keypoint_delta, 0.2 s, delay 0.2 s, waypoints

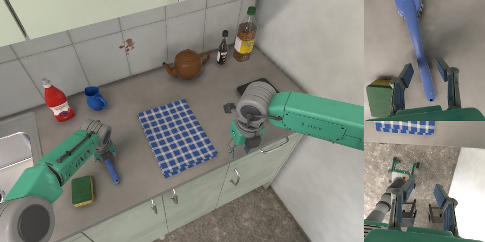R 169 654 383, 0 100 -1, 96 0 29, 42. L -285 845 474, -12 98 19, 85 0 52, 48. Base. Camera 884, 0 80 60, 100 0 0

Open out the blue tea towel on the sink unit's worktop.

R500500499500500502500500502 L498515503504500503496500499 B500500500
